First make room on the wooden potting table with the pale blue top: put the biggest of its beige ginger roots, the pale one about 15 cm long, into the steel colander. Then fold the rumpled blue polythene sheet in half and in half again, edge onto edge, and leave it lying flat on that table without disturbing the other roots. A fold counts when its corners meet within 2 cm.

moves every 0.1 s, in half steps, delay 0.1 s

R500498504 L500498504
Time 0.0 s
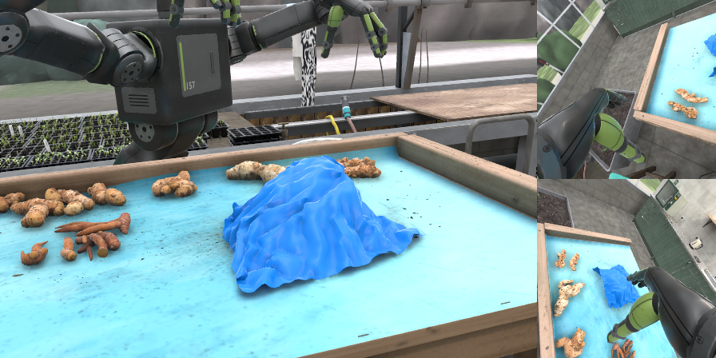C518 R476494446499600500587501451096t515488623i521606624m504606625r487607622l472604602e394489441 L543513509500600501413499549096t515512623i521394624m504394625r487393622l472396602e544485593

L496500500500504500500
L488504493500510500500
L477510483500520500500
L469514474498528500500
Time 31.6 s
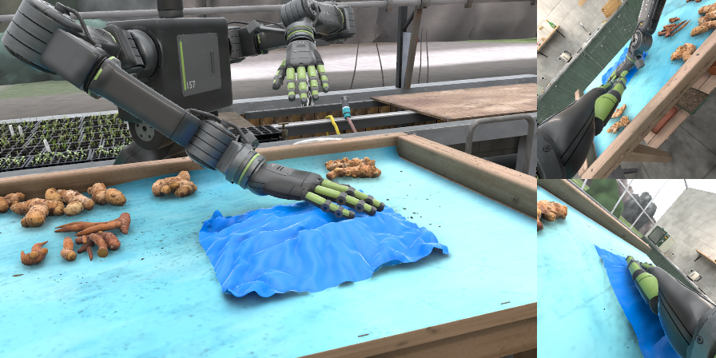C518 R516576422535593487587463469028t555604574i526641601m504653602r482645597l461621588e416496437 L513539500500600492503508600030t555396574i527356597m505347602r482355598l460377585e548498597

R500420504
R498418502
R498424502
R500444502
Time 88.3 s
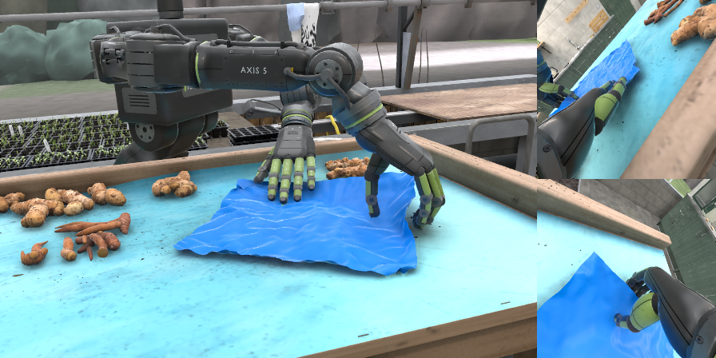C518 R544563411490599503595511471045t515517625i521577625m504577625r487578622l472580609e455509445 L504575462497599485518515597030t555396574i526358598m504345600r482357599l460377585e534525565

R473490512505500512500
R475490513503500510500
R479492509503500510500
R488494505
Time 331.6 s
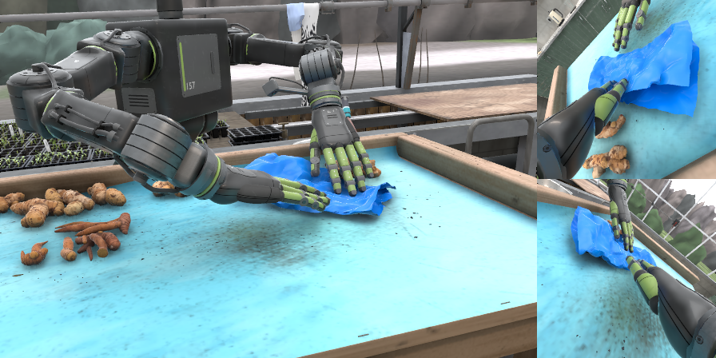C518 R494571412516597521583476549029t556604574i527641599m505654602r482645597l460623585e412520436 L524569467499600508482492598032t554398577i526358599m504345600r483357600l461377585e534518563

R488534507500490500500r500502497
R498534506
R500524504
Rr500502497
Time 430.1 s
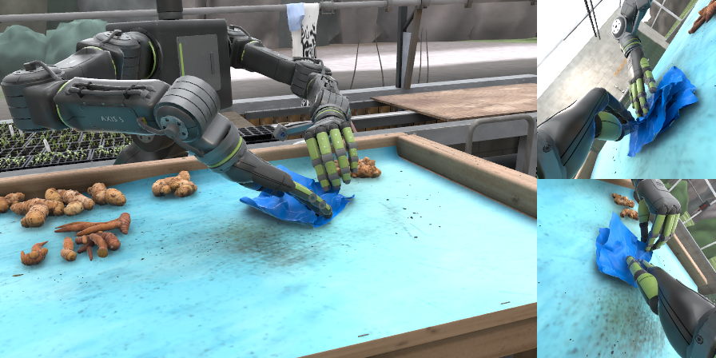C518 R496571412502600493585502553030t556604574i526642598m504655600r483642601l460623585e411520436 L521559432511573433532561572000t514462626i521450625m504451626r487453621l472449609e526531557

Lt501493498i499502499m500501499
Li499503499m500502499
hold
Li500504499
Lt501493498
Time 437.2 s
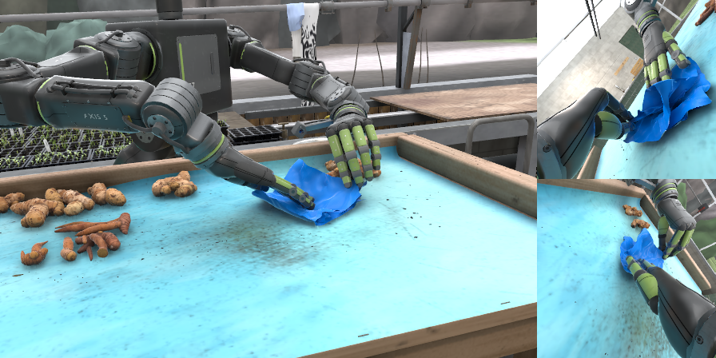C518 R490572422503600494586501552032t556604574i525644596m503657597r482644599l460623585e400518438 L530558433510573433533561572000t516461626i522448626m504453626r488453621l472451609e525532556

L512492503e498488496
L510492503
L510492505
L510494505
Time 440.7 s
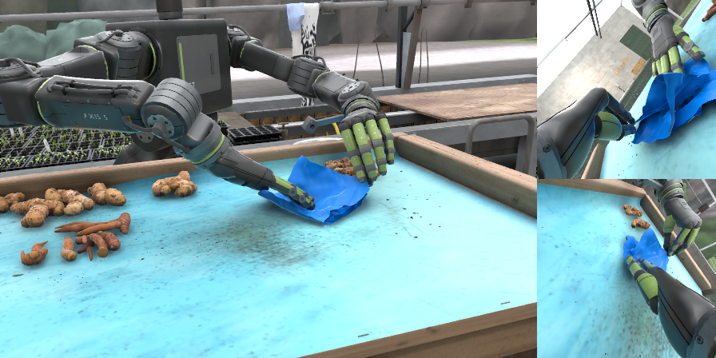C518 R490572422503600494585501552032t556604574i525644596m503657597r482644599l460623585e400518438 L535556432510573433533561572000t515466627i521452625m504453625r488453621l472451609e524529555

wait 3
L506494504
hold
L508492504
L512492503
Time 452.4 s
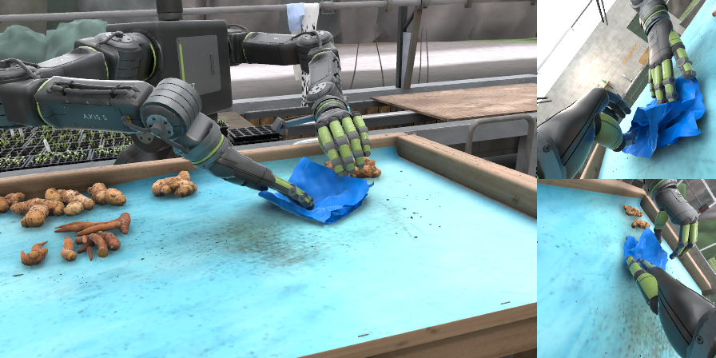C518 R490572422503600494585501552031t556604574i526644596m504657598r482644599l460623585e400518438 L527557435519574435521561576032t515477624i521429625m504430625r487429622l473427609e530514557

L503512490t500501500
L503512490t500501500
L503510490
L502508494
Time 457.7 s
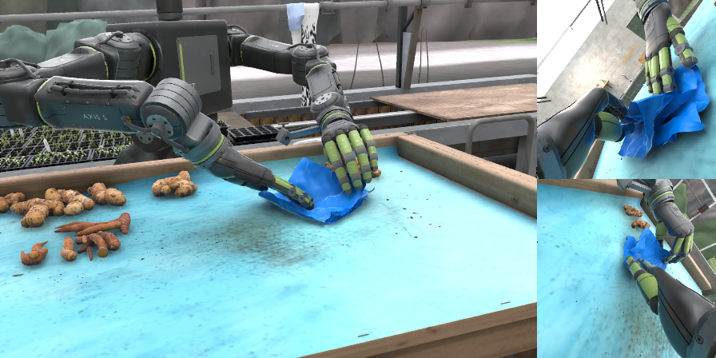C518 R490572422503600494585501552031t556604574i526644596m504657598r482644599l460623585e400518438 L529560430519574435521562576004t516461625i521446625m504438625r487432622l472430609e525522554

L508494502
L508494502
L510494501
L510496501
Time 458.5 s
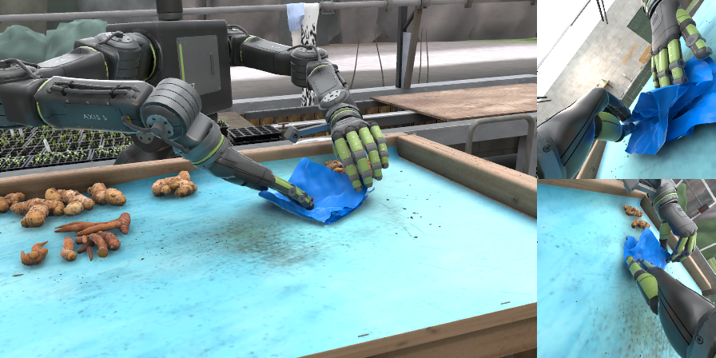C518 R490572422503600494585501552031t556604574i526644596m504657598r482644599l460623585e400518438 L533559430520574435521562576004t516461625i521446625m504438625r487432622l472430609e525523553

hold
L500498502
hold
hold
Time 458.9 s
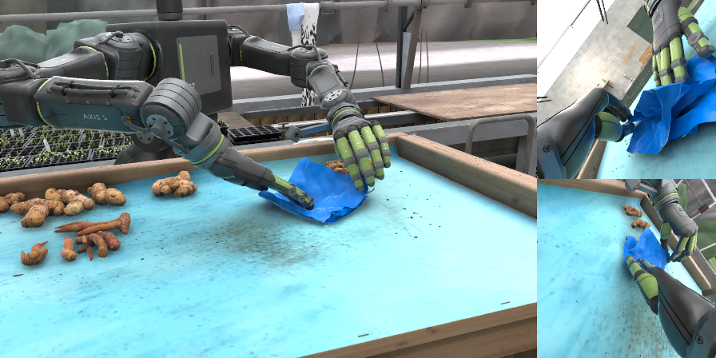C518 R490572422503600494585501552031t556604574i526644596m504657598r482644599l460623585e400518438 L534559430519574435521562576004t516461625i521446625m504438625r487432622l472430609e525523553

L500496502
L502494502
L506494502
L508494502
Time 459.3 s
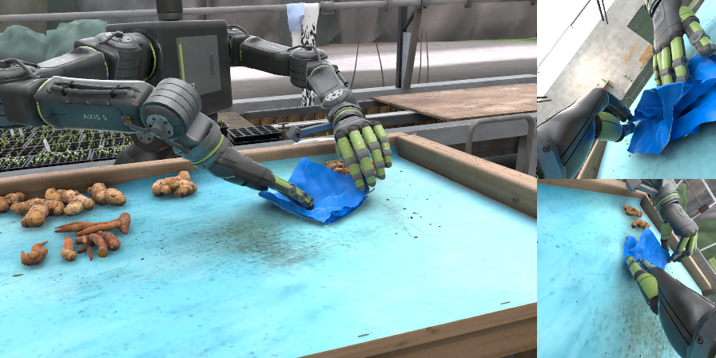C518 R490572422503600494585501552031t556604574i526644596m504657598r482644599l460623585e400518438 L534559429519574435521562576004t516461625i521446625m504438625r487432622l472430609e524523553

L508496502
L506496500
L506494500
L508494500
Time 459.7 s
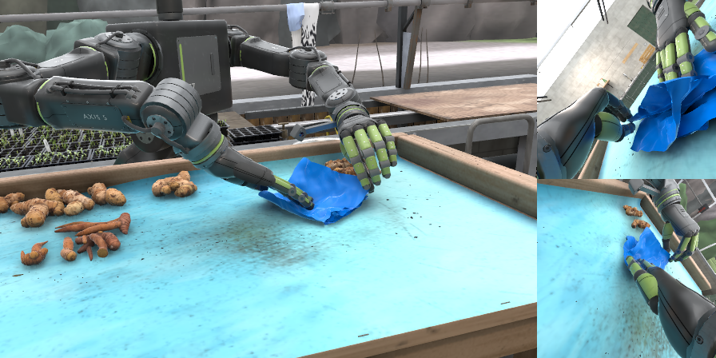C518 R490572422503600494585501552031t556604574i526644596m504657598r482644599l460623585e400518438 L536558429519573435521562576004t516461625i521446625m504438625r487432622l472430609e524524553

L510494503
L508494502e492508496
L508494502e492508494
L506496502e490512493
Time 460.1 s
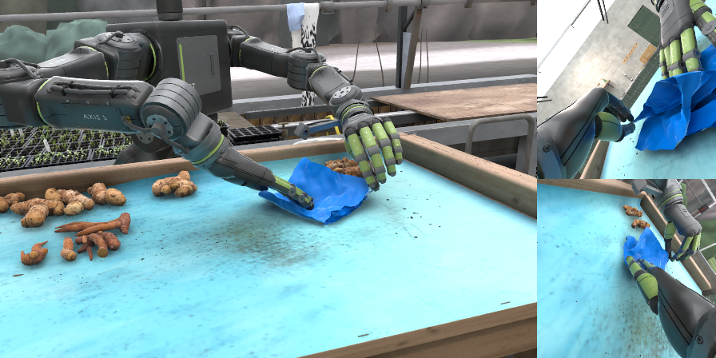C518 R490572422503600494585501552031t556604574i526644596m504657598r482644599l460623585e400518438 L538558429520573435521562576004t516461625i521446625m504438625r487432622l472430609e523524552

L506496502
L504496502
L500496502500500500500
hold
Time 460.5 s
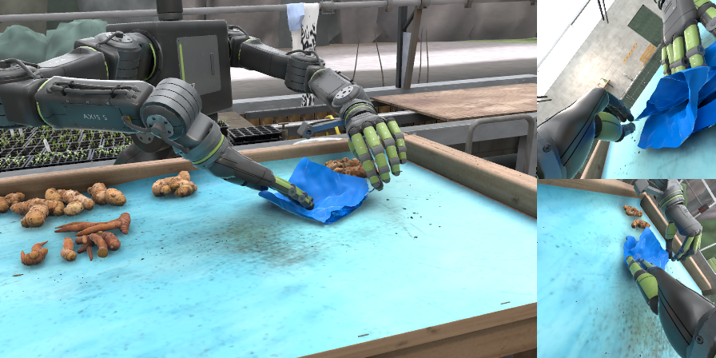C518 R490572422503600494585501552031t556604574i526644596m504657598r482644599l460623585e400518438 L540557428519573435521562576004t516461625i521446625m504438625r487432622l472430609e522526551

hold
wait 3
L498496506
hold
L500496504
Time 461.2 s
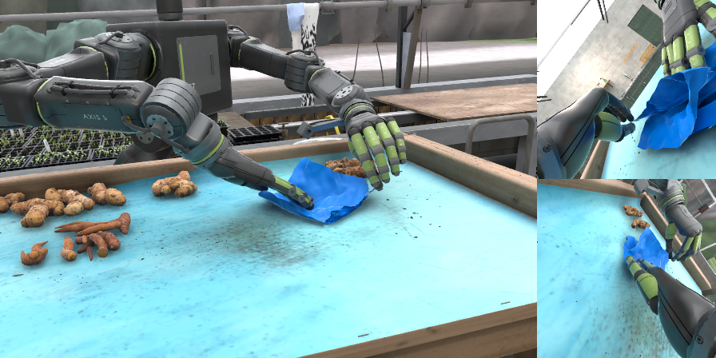C518 R490572422503600494585501552031t556604574i526644596m504657598r482644599l460623585e400518438 L539557429519574435521562576004t516461625i521446625m504438625r487432622l472430609e522526551

hold
hold
L500486506
L504474508
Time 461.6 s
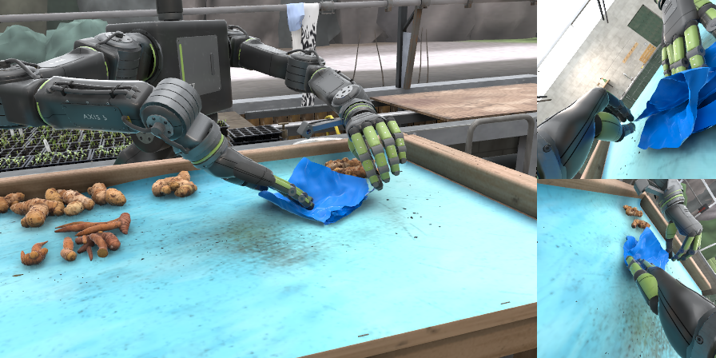C518 R490572422503600494585501552031t556604574i526644596m504657598r482644599l460623585e400518438 L539557429519574435521562576004t516461625i521446625m504438625r487432622l472430609e522526551

L507458514504500500500
L507452524510500501500
L504458542520502501500e533416522
L503474556528502502500e527412524
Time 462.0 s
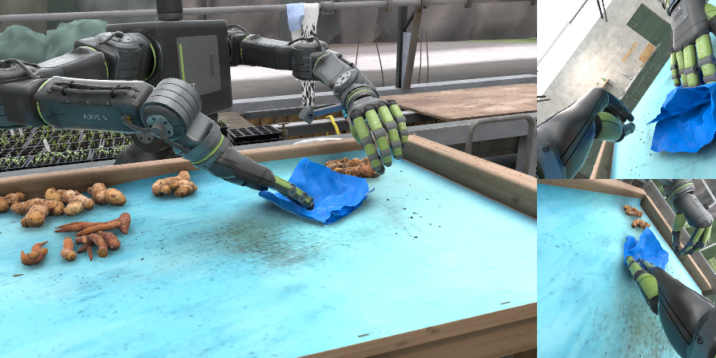C518 R490572422503600494585501552031t556604574i526644596m504657598r482644599l460623585e400518438 L540550431519576438521559578004t516461625i521446625m504438625r487432622l472430609e526516554

L504484560534502502500e517424525
L502488560536502502500e511442523
L500490560536502502500e511462521
L500490560534500502500e511474519
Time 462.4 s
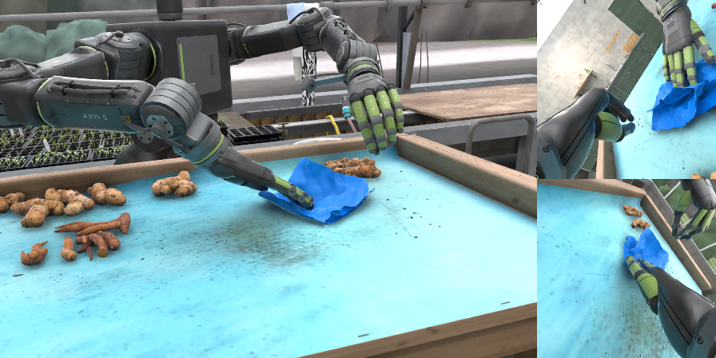C518 R490572422503600494585501552031t556604574i526644596m504657598r482644599l460623585e400518438 L541547444517588457522540589004t516461625i521446625m504438625r487432622l472430609e531499560

L500490560534500502500e511486517
L500492560536502502500e507494512
L501492558536502502500e504498506
L501494556532502502500e504500502
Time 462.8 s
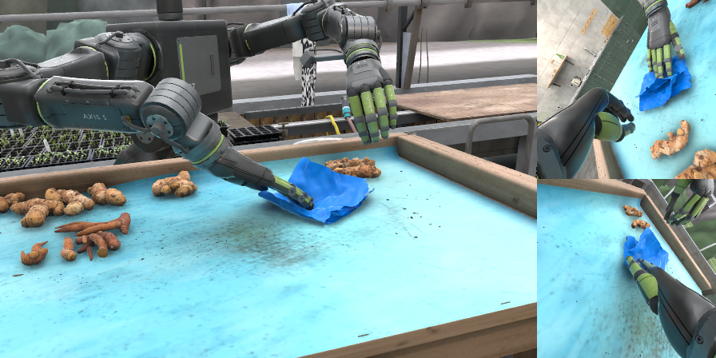C518 R490572422503600494585501552031t556604574i526644596m504657598r482644599l460623585e400518438 L541546457516597480522516596004t516461625i521446625m504438625r487432622l472430609e534495565

L501494544526502502500e500502500
L500496530518502501500e498506498
L497496516
hold
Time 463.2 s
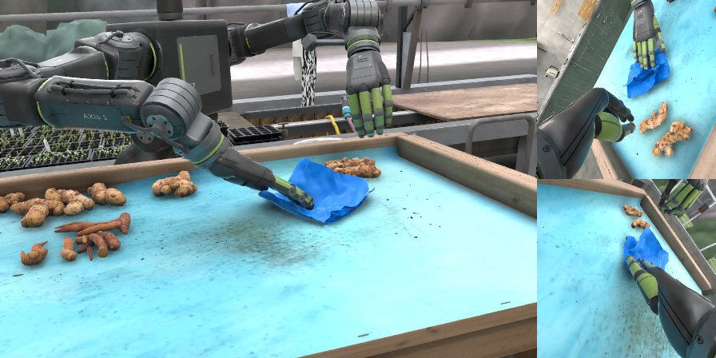C518 R490572422503600494585501552031t556604574i526644596m504657598r482644599l460623585e400518438 L541545467514599499523498597004t516461625i521446625m504438625r487432622l472430609e535495566

hold
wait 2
L500500502
L500500500
hold
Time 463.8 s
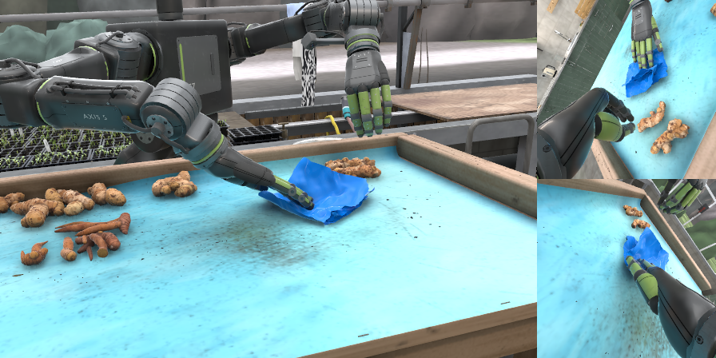C518 R490572422503600494585501552031t556604574i526644596m504657598r482644599l460623585e400518438 L541545468514599500523497597004t516461625i521446625m504438625r487432622l472430609e535495566

hold
L500500504
hold
Li500499500
Lt513495499i500490502m500495502r500499500
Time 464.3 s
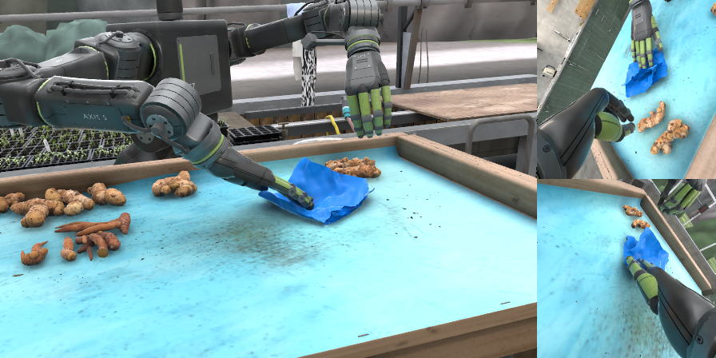C518 R490572422503600494585501552031t556604574i526644596m504657598r482644599l460623585e400518438 L542546468514599500523497597004t516461625i521446625m504438625r487432622l472430609e535495566

Lt536480490i503454500m499472506r499488502l499496500
Lt545465476i505427484m499442499r497458499l495485499
Lt531454462i504432472m500431484r496443489l490462488
Lt506455460i502460475m501446477r496441473l490457479
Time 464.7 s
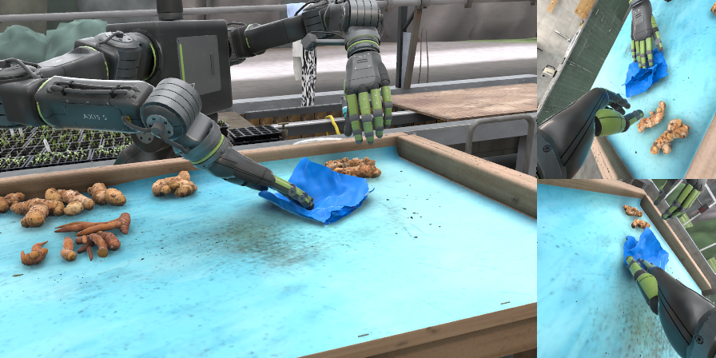C518 R490572422503600494585501552031t556604574i526644596m504657598r482644599l460623585e400518438 L542546468514599500523497597025t553443615i524399625m503406631r486414625l471424609e535495566

Lt496472473m501474483r498465477l494469480
Lt493487488i501494493m500489491l498486488
Lt492495498m500492492r500496496l499494494
hold
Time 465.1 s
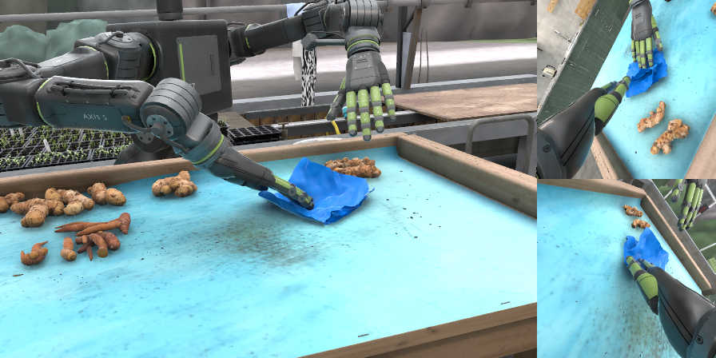C518 R490572422503600494585501552031t556604574i526644596m504657598r482644599l460623585e400518438 L541546467514599500523497597029t562399575i526359600m504353608r482357599l461380588e535495566

L500508502i500499499m500497496
L498520500t498499500
L498540498502502500500e500546492
L500556496e501564490
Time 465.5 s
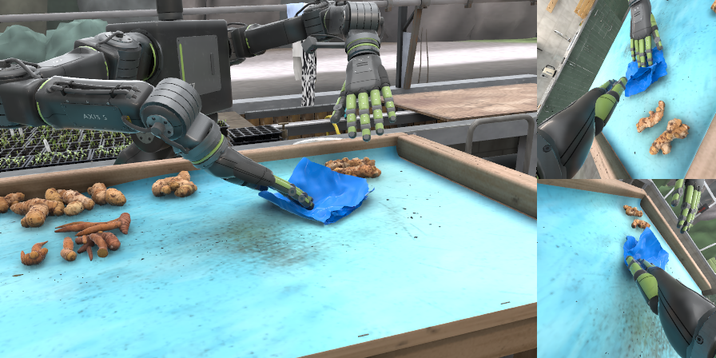C518 R490572422503600494585501552031t556604574i526644596m504657598r482644599l460623585e400518438 L541548467514599500523497597030t556396575i527357597m504347602r482355598l460377585e535497565

L500566496500504500500t501500500
L500562496
L498546496t499500500
L498528498500502498500t497499500
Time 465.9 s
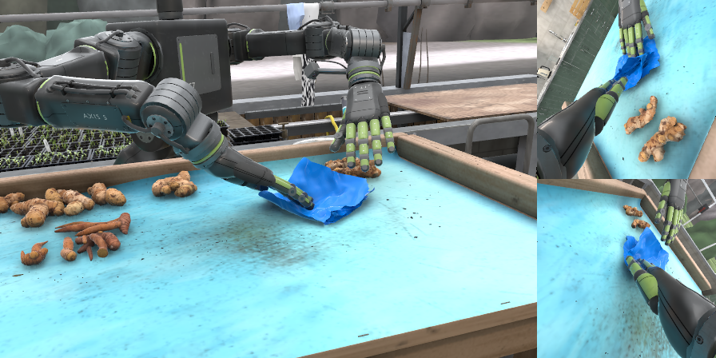C518 R490572422503600494585501552031t556604574i526644596m504657598r482644599l460623585e400518438 L541561466514599500526496597030t557397575i527357597m504347602r482355598l460377585e535508564

L498512500
Lt499499500
Lt501500500
hold
L500498504t501500500
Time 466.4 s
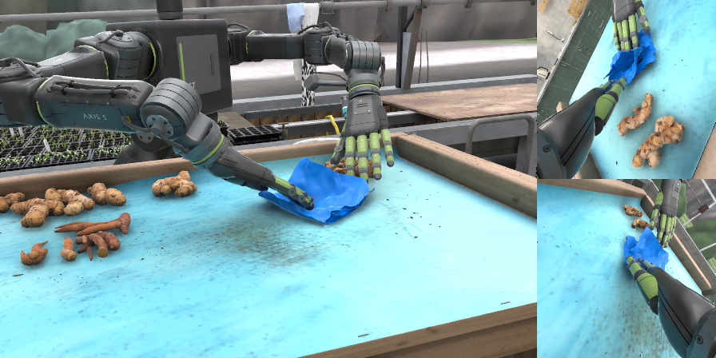C518 R490572422503600494585501552031t556604574i526644596m504657598r482644599l460623585e400518438 L541565465515599500527496596029t555396575i527357597m504347602r482355598l460377585e534511563

Lt502501500
L500500504t499500500
L500506502
L498516502t499500500
L498522500
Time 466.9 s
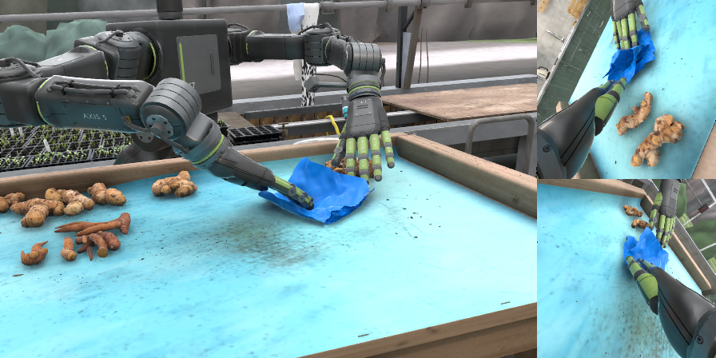C518 R490572422503600494585501552031t556604574i526644596m504657598r482644599l460623585e400518438 L542566465515599500526496596030t555396575i527357597m504347602r482355598l460377585e534511563

L498522500t501500500
L498518502
L498510500
L496504498
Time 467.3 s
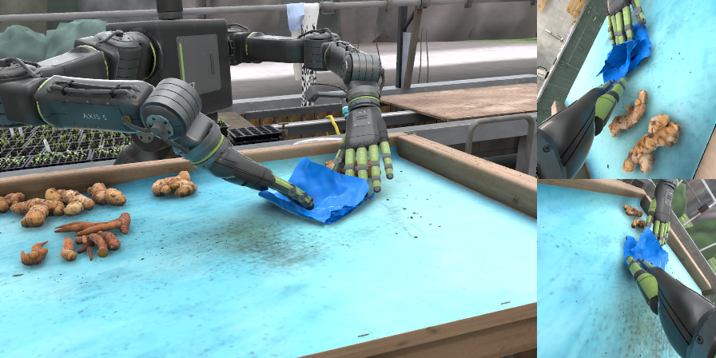C518 R490572422503600494585501552031t556604574i526644596m504657598r482644599l460623585e400518438 L541571465515599500526496596030t556396575i527357597m504346601r482355598l460377585e534514562

L492502496t501500500
L490502493m501502502
L488500491t499500500
L488500491m502502503
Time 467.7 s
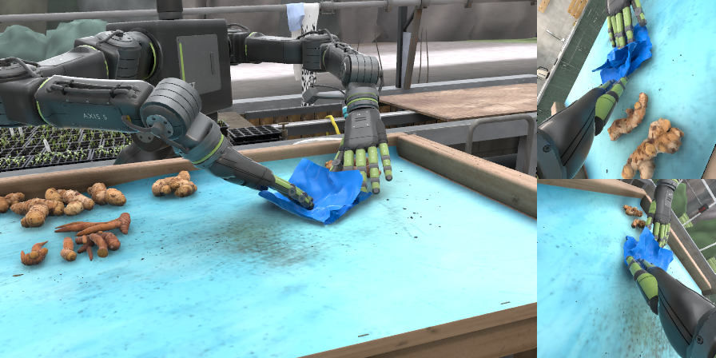C518 R490572422503600494585501552031t556604574i526644596m504657598r482644599l460623585e400518438 L540571463515599499526497596030t557396574i527357597m503346600r482355598l460377585e533515561

L488500493
L490500495m502502503
L492502498
L494502500
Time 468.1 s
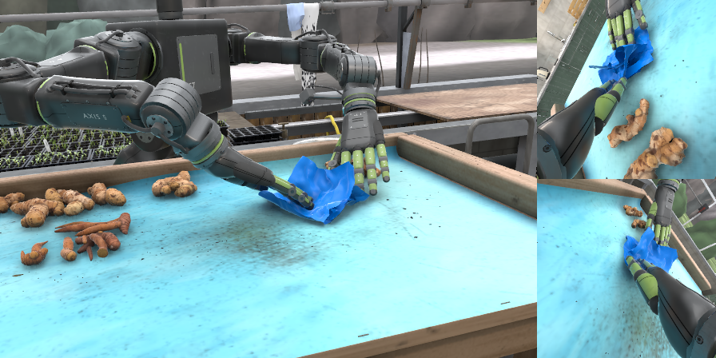C518 R490572422503600494585501552031t556604574i526644596m504657598r482644599l460623585e400518438 L539571461515599499526497596030t555396575i527357597m503346601r482355598l460377585e531515559

hold
Lm503503503
hold
L496502504
L494502506
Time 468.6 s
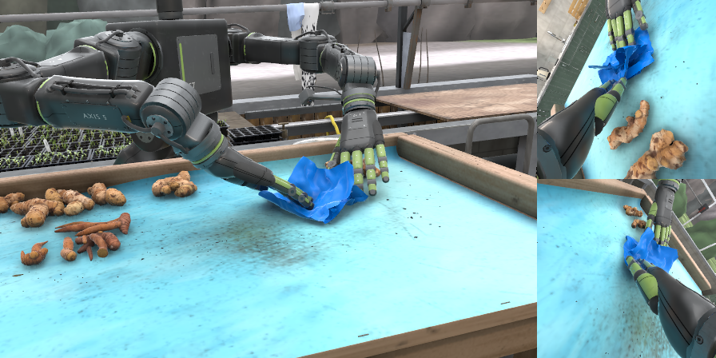C518 R490572422503600494585501552031t556604574i526644596m504657598r482644599l460623585e400518438 L538571461515599499526497597030t555396575i527357597m503346601r482355598l460377585e531515559

L490502507502502498500m504503503
L487500509500502496500
L485500509e504502504
L487500509502502496500m504503503e500506498
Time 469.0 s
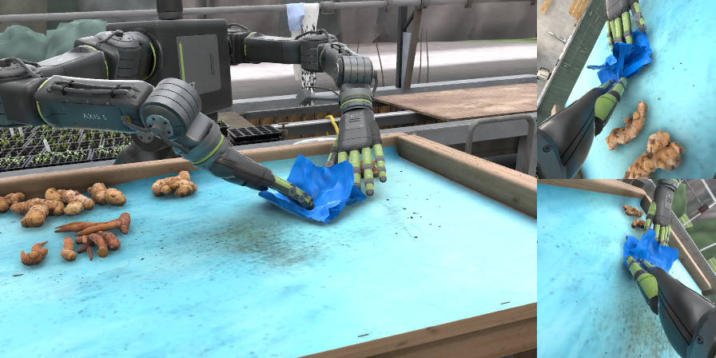C518 R490572422503600494585501552031t556604574i526644596m504657598r482644599l460623585e400518438 L537571461516599498526498597030t555396575i527356597m504347602r482355598l460377585e532515560

L492502508502502496500e498504496
L496504506502502494500m504502503
L498506504
hold
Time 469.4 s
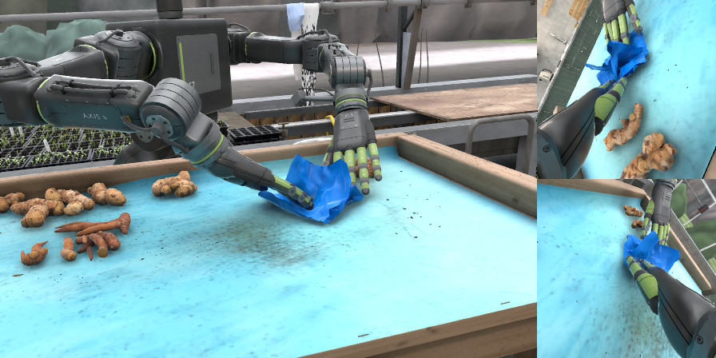C518 R490572422503600494585501552031t556604574i526644597m504657598r483644600l460623585e400518438 L536571462518598498526498597030t555396575i527356596m504347602r482355598l460377585e533515561

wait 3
L496504504m503503503
R498500502 Li501501501
R496492502
R496476502
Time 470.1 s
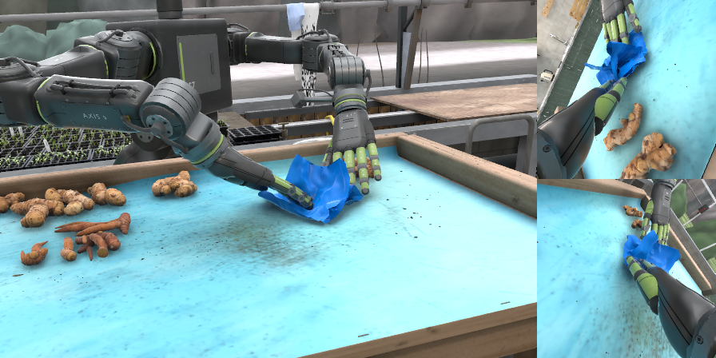C518 R489572422503600494585501552031t556604574i526643597m504656598r483643600l460623585e400518438 L536571462519598497526498597030t555396575i527356596m504346602r482355598l460377585e533515561

R498458500r500502497
R500448494 Lm503503504
R501448486 Li500501501
R504450474r500502497
